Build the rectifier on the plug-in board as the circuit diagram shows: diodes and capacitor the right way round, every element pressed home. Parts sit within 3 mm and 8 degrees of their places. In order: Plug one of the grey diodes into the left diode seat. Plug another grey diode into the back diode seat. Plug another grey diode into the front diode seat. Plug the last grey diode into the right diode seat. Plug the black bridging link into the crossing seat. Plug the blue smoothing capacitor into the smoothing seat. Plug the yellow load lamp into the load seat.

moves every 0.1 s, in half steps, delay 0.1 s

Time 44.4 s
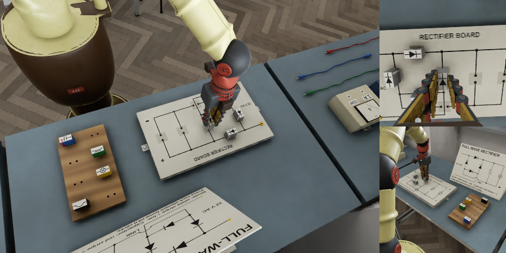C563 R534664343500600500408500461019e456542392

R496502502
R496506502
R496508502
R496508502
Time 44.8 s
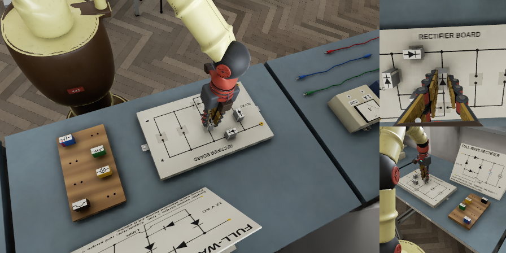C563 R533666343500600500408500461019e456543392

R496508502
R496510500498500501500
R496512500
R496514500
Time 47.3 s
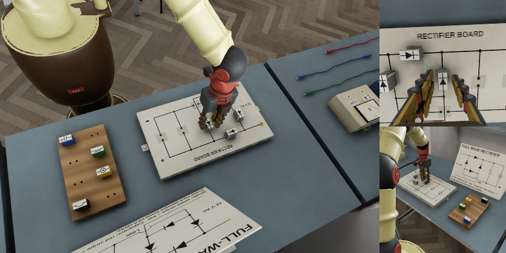C563 R533667343500600500408500461038e456543392

R466452477500516500500
R439468459500528500500
R422484448500536500500
R420490444500538500500
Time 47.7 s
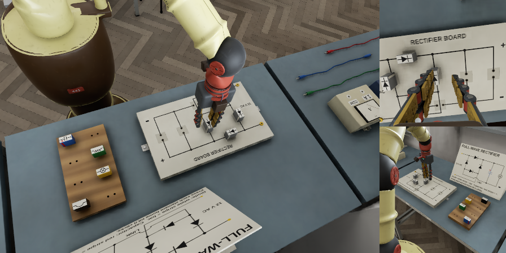C563 R527660338500600499404500471038e451538391

R421494446500538500500
R423496447500538500500
R422498448498538501500
R421496446499538503500
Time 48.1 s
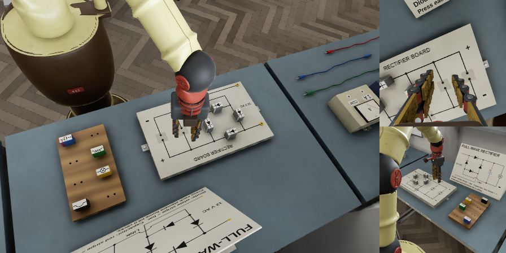C563 R511659327501600500400501499038e442535386

R421496446499538503500
R423496445500538500500
R421496446500536500500
R421496446498536501500
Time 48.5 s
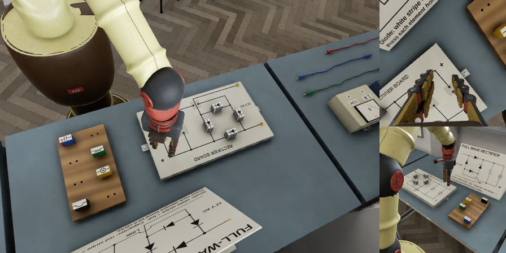C563 R493659314500600500405500530038e433533380

R421496446498538501500
R421496446500538500500
R423496445500538500500
R423496445498538501500
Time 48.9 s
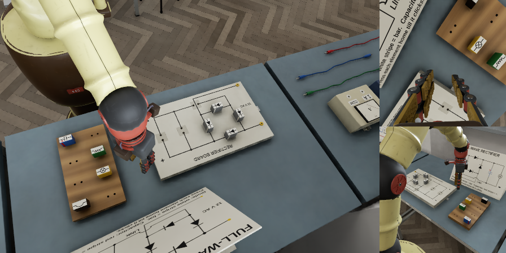C563 R476659302501600500416501554038e425533375

R421496446499538503500
R421496446499538503500
R421498446500538500500
R423498447500536500500
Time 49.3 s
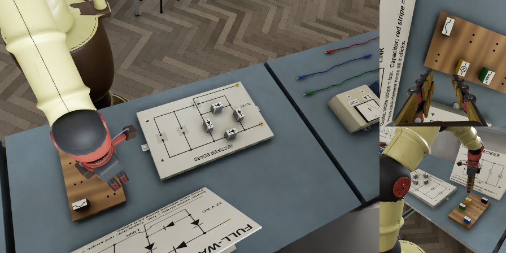C563 R462659292500600500432500573038e420534371

R426498448498534501500
R431502452498532501500
R443508464498528501500
R459512474498520501500
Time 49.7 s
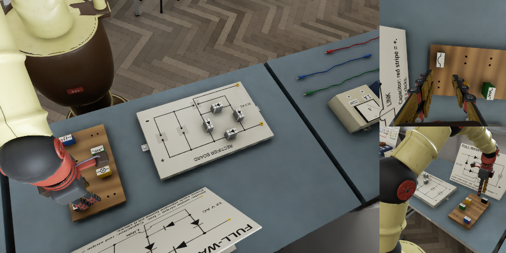C563 R446660280501600500455500589038e413537364

R478510487498510501500
R489508497500504500500
hold
hold
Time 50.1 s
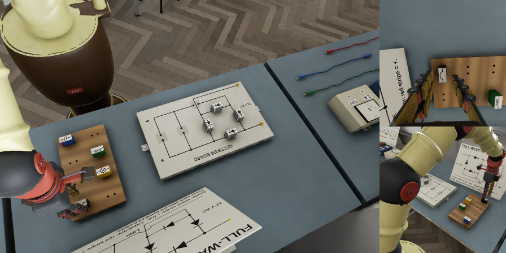C563 R441663277500600500461500592038e412538362

R498496501
hold
R498500501
R498510501
R498522501
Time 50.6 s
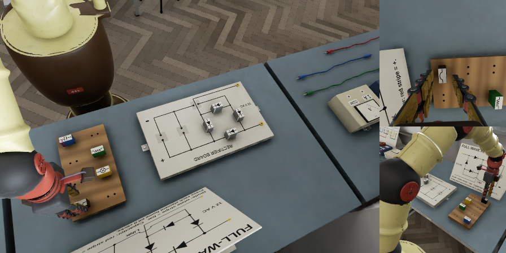C563 R442663277500600500461500592038e412539362

R498530501
R498532501500500500462
R497524504
R497514504
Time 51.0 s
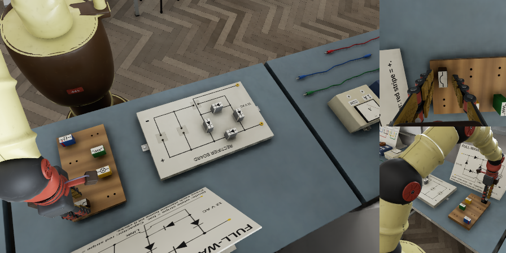C563 R442670277500600500461500592038e413542359

hold
hold
R498496501
hold
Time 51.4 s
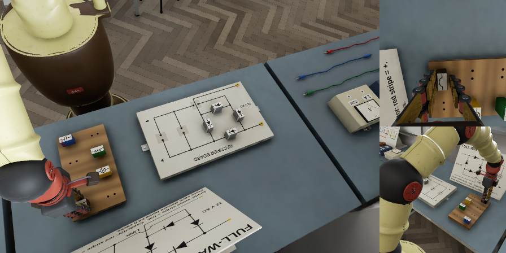C563 R442671277500600500461500592020e413542359

hold
hold
R498490501
R498480501
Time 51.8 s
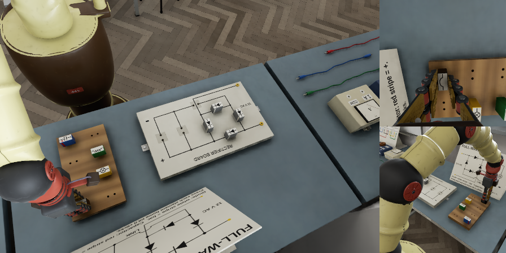C563 R442671277500600500461500592019e413542359

R498460501
R500442504
R515430520
R532430540
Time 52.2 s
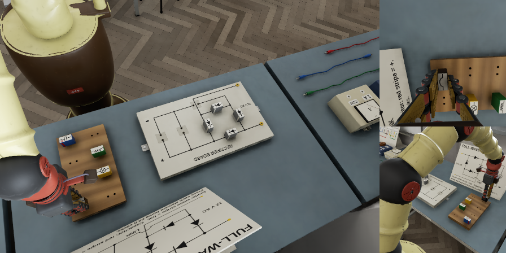C563 R442663277500600500461500592019e412537364

R552450561
R566472576
R572492582
R573496582
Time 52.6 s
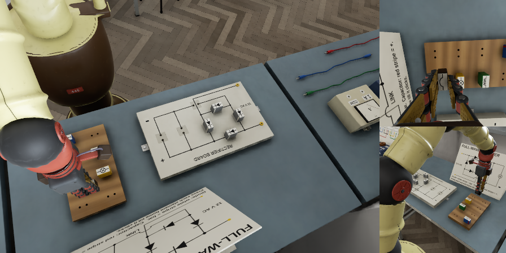C563 R454654290500600499461500592019e416530374

R572498582
R570496583
R570496583
R572496582
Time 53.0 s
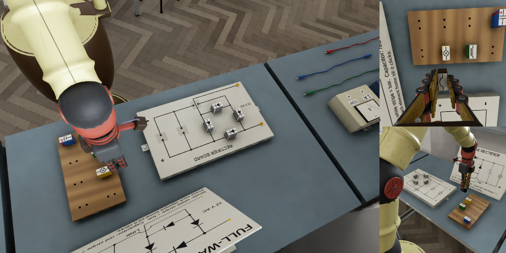C563 R470654307500600500461500592019e422527383

R572496582
R572496582
R572496582
R572496582
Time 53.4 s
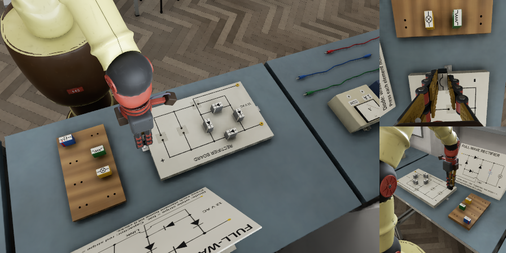C563 R485654324500600500461500592019e428526391

R571496581
R571498581500500500500
R572498582
R572496582
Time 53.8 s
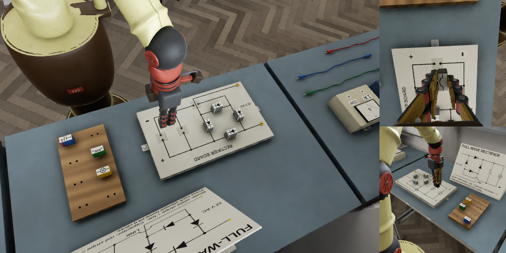C563 R501654341499600499461500592019e435526398

R571496581
R568500580
R562514574
R554526562
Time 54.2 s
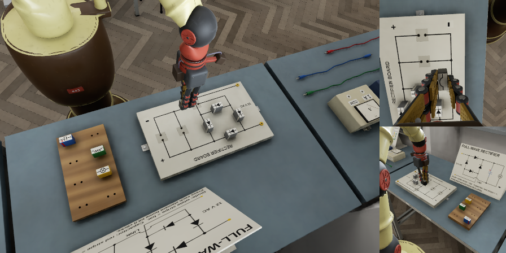C563 R517655358499600499461500592019e442528404

R535536543
R516538523
R504526507
R499512503
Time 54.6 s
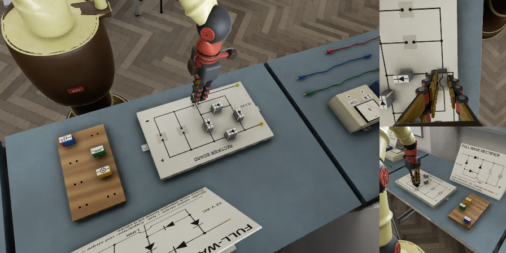C563 R524663366499600500461500592019e448532404

R496502502
hold
hold
hold
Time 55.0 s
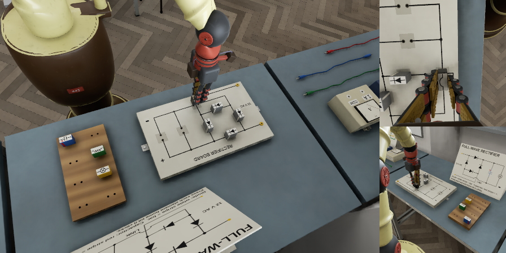C563 R524664366500600500461500592019e448532404

R498498501
R498502501
R498506501
R496508502
R496508502
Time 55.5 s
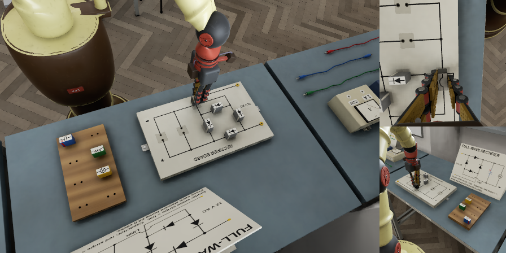C563 R524666366500600500461500592019e449533404

R496508502
R498508501
R498510501
R498512501
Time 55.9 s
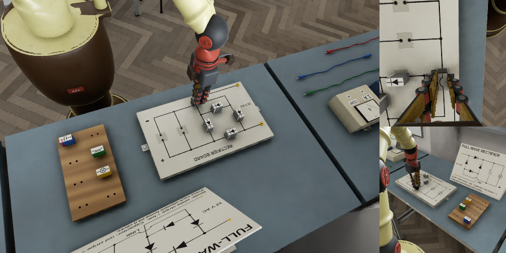C563 R524668366500600500461500592019e450534403

R496512502
R496514502499500498500
R496516502
R496518502
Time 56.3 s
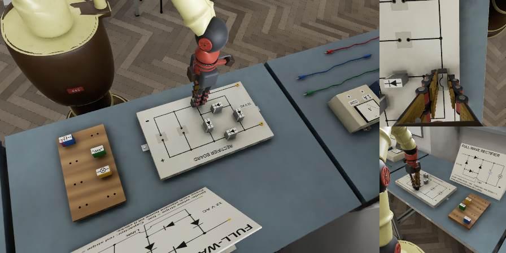C563 R524669366500600500461500592019e450535403

R498514501
hold
R496512502
hold
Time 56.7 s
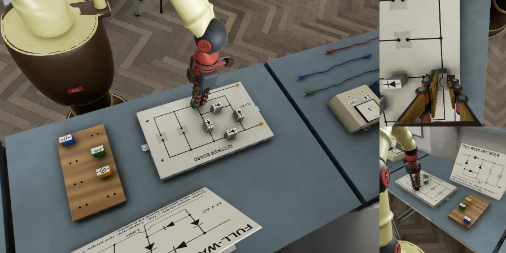C563 R524670366500600500461500592019e451535403

R496512502500500500519
R496506502
R496500502
hold
R496498502
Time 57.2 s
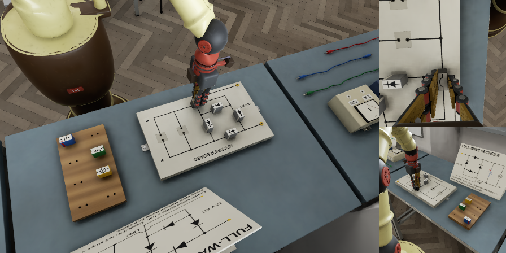C563 R524670366500600500461500592020e451535403

hold
hold
hold
hold
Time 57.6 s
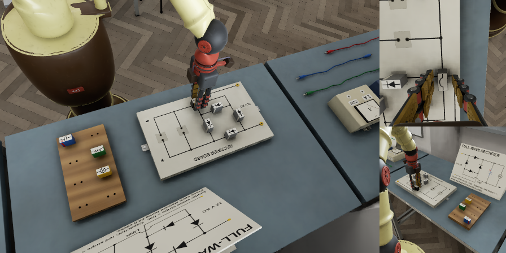C563 R524670366500600500461500592038e450535403

hold
R498490501
R498478501
R493458499
R484446495
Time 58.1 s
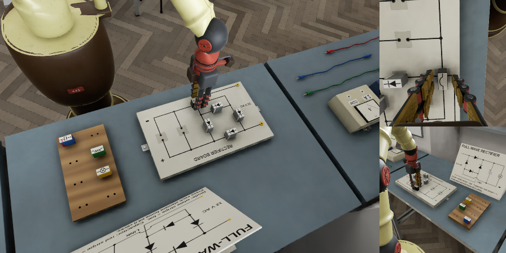C563 R524669366500600500461500592038e450534403

R453450483
R422466470
R399482462
R396490459
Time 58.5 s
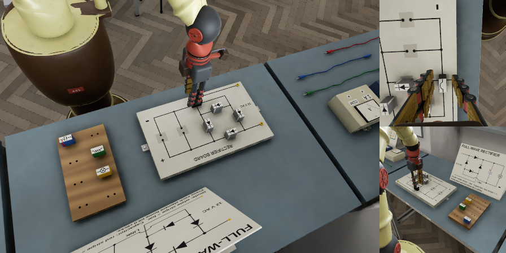C563 R513660361501600500461500592038e438526404

R394496460
R394498460
R392498461
R391498459
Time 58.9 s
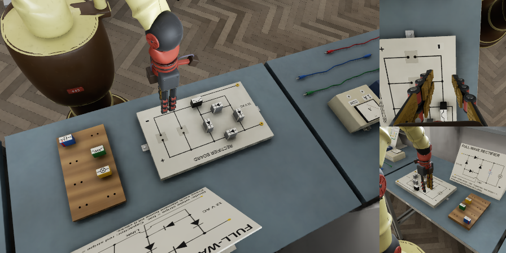C563 R494659354501600500461500592038e429522403

R391496459
R393496458
R393496458
R393498458
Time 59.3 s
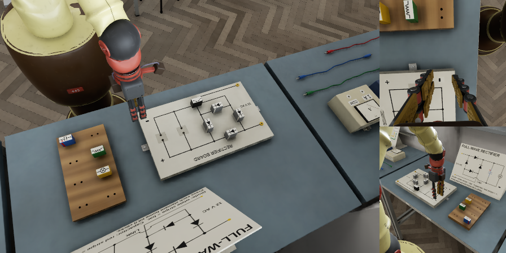C563 R469659344501600500461500592038e415518402

R393498458
R393498458
R393498458
R394498460
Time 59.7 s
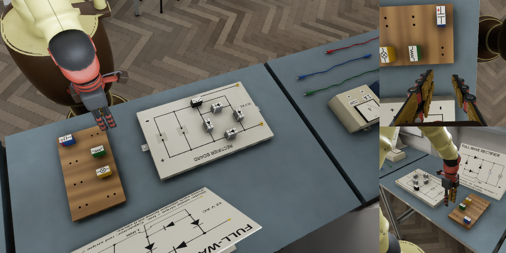C563 R449659336501600500461500592038e408517400

R399500460
R407502463
R425508471
R444512479
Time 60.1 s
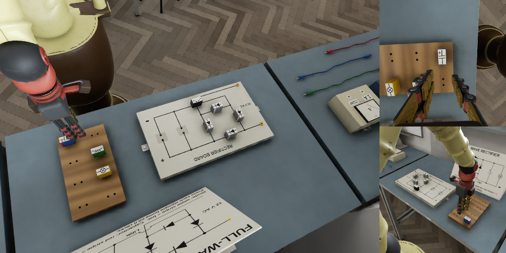C563 R429660328501600500461500592038e401517398

R468512490
R487508496
R496504500
hold
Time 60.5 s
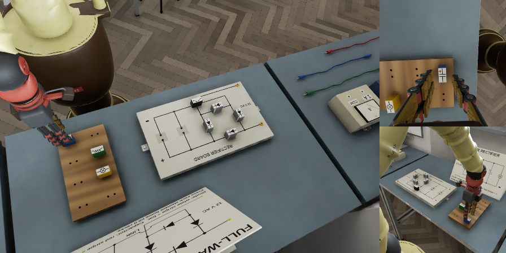C563 R421663325500600500461500592038e399518395

hold
hold
R498510501
R498524501
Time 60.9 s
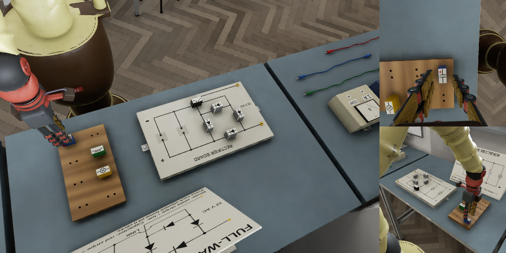C563 R421663325500600500461500592038e399518395

R499534503
R498532501499500498462
R498524501
R496514502
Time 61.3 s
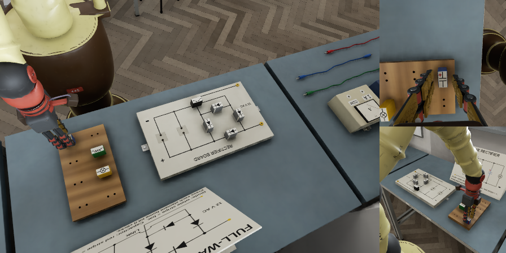C563 R421669325500600500461500592038e401521391

Re507500478
hold
R498498501
hold
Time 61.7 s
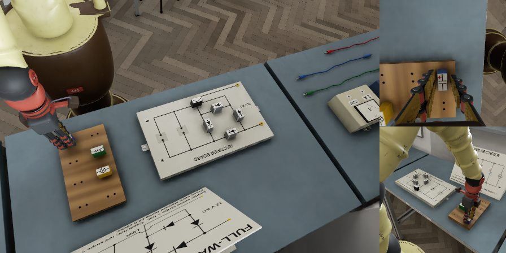C563 R421671325500600500461500592023e401521389

hold
hold
hold
R498490501
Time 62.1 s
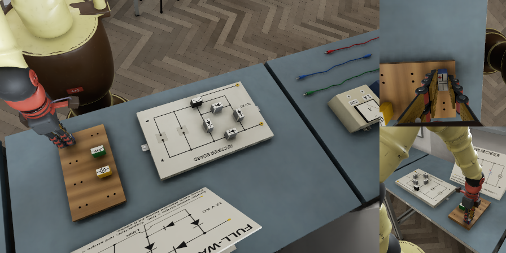C563 R421672325500600500461500592019e401521389

R498478501
R499458503
R504440503500498500500
R527428504500486500500
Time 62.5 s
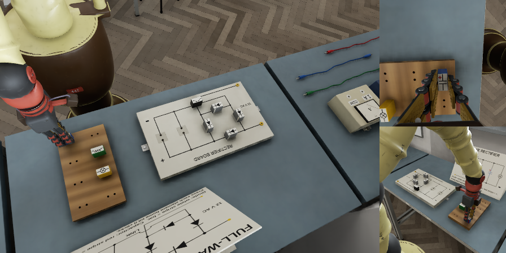C563 R421668325500600500461500592019e400519392

R555432510501470502500
R584454515501456502500
R603478517502448499500
R613494518502444499500
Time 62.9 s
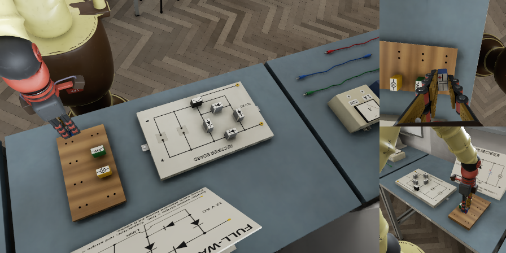C563 R432655327499600499444501583019e402515399

R613496518501444497500
R612498521501444497500
R609498520501442497500
R609498520501442497500
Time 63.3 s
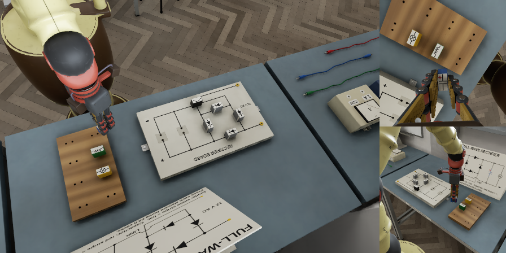C563 R459654331499600499414499551019e414518397

R611498519501442497500
R613498518501444497500
R613498518501444497500
R611500519501442497500
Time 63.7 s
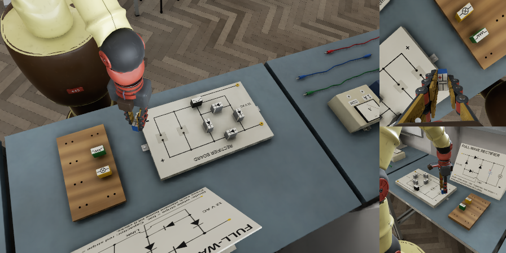C563 R482654334499600500401499512019e426522396

R608502519501442497500
R601512518501448497500
R590524517501454497500
R560538512501468497500
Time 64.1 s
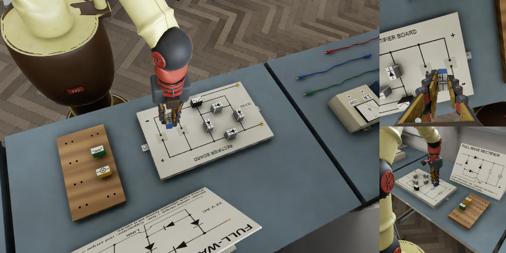C563 R503655338499600500403499477019e436527394

R533542508501482497500
R511532503499492498500
R501516502
hold
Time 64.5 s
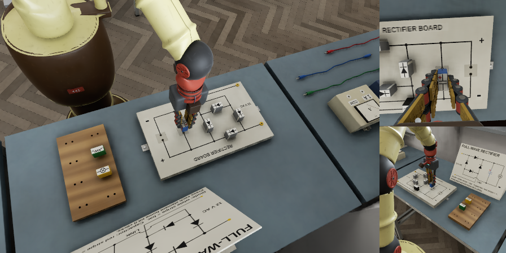C563 R512664339499600500408499461019e443533392

hold
R498498501
hold
hold
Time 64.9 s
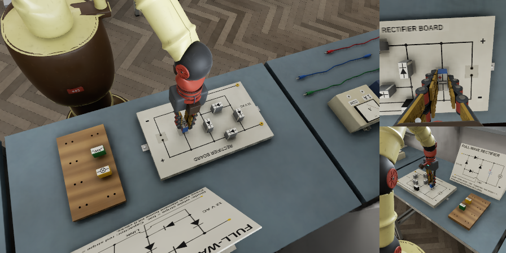C563 R512664339500600500408500461019e444534392

hold
R496498502
R496502500
R496506500
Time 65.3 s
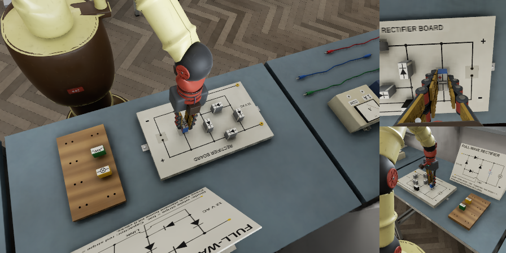C563 R512665339500600500408500461019e444534392

R496508502
R496508502
R498508501
R498508501
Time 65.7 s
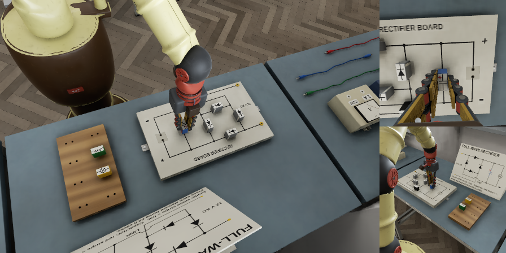C563 R512667339500600500408500461019e444535391

R496510500
R496512500
R496512500
R496514500
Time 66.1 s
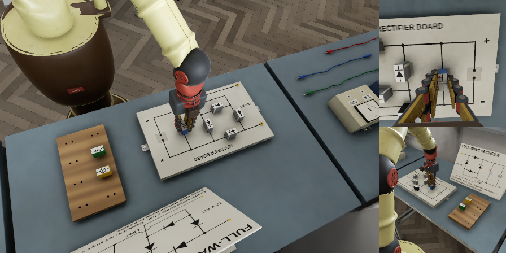C563 R512669339500600500408500461019e445536390

R496516502
R496520500
hold
hold
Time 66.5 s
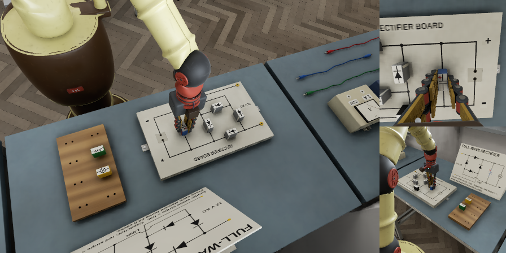C563 R512670339500600500408500461019e446537390

R498506501500500500519
R498500501
hold
hold
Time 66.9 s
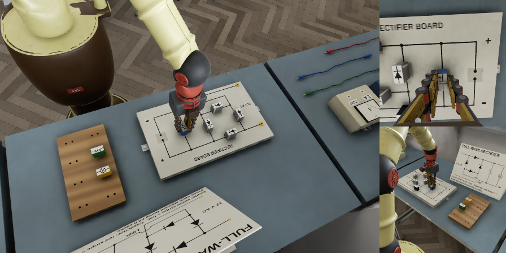C563 R512670339500600500408500461023e446537390

R496494505
hold
hold
hold
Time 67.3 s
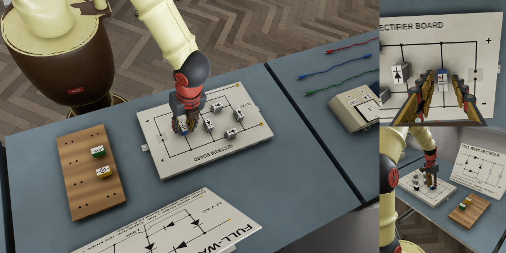C563 R512670339500600500408500461038e445536390

hold
hold
hold
R498488501
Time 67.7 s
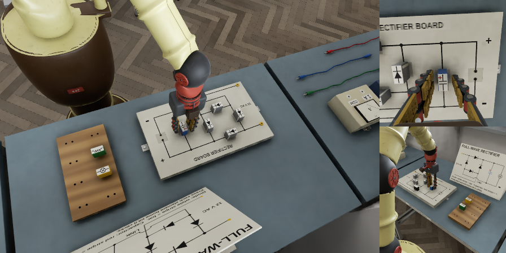C563 R512670339500600500408500461038e445536390

R496478502
R495460498500498500500
R486448494500492500500
R461452477500472500500
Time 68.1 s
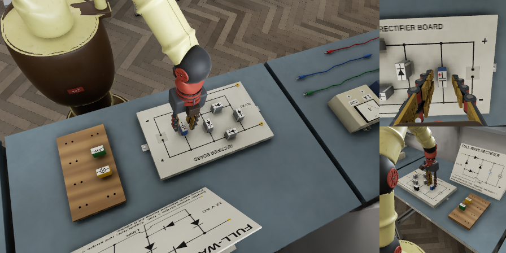C563 R512665339500600500408500460038e444535391

R433466460500452500500
R414482445500438500500
R409490441500432500500
R410498443501432502500
